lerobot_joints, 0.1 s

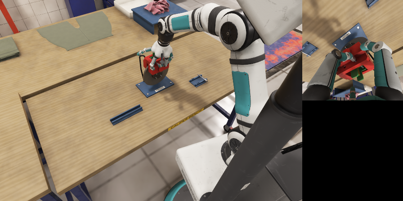R joints -9 23 96 3 48 -8, 659 105 222, 24 7 -97, 93 26 25, 149, tips 0 -14 145, 43 -14 147, 69 94 130, -69 95 130, -42 -14 147. Torso joints 625. Base. Camera -167 412 892, 64 -20 -74, -32 -95 -2
{"j1.pos": -9.0, "j2.pos": 22.6, "j3.pos": 95.7, "j4.pos": 2.9, "j5.pos": 47.6, "j6.pos": -8.4, "grip.pos": 94, "thumb_x.pos": 0.0, "thumb_y.pos": -14.5, "thumb_z.pos": 144.9, "index_x.pos": 42.8, "index_y.pos": -14.0, "index_z.pos": 146.8, "middle_x.pos": 68.6, "middle_y.pos": 94.5, "middle_z.pos": 129.6, "ring_x.pos": -68.5, "ring_y.pos": 94.6, "ring_z.pos": 129.7, "little_x.pos": -42.3, "little_y.pos": -13.5, "little_z.pos": 147.0, "t1.pos": 625.1, "forward.pos": 0.0, "left.pos": 0.0, "turn_left.pos": 0.0}

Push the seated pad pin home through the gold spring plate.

{"j1.pos": -9.1, "j2.pos": 22.6, "j3.pos": 95.5, "j4.pos": 2.9, "j5.pos": 47.3, "j6.pos": -8.3, "grip.pos": 85, "thumb_x.pos": 0.0, "thumb_y.pos": -8.5, "thumb_z.pos": 140.9, "index_x.pos": 42.8, "index_y.pos": -14.1, "index_z.pos": 146.7, "middle_x.pos": 68.4, "middle_y.pos": 94.3, "middle_z.pos": 129.9, "ring_x.pos": -68.6, "ring_y.pos": 94.9, "ring_z.pos": 129.5, "little_x.pos": -41.8, "little_y.pos": -13.5, "little_z.pos": 146.9, "t1.pos": 625.2, "forward.pos": 0.1, "left.pos": 0.0, "turn_left.pos": 0.0}
